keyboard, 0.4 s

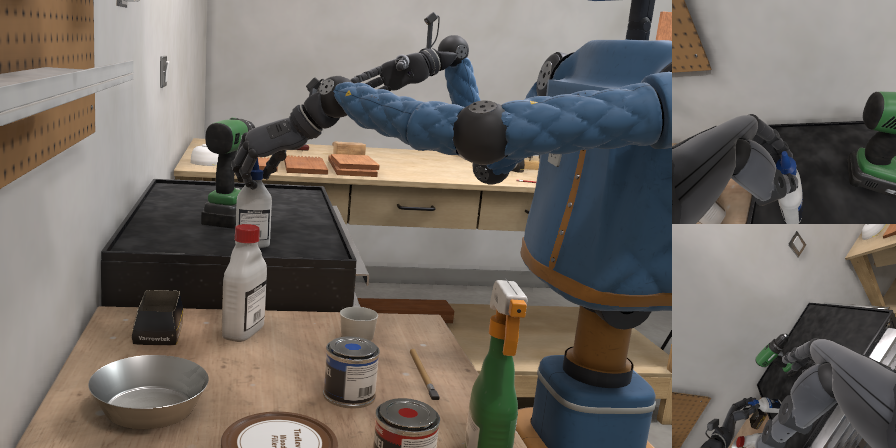R 98 69 1616, -47 18 -86, -75 43 50, 96, tips 17 -13 122, 29 106 124, 6 107 125, -18 107 121. L -135 248 1334, -22 85 48, 91 0 41, 21, tips 17 -27 123, 25 -64 125, 6 -64 125, -14 -57 121. Camera 479, 2 25 97, 100 -7 0

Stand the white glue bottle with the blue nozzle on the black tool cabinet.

L> f6 x15
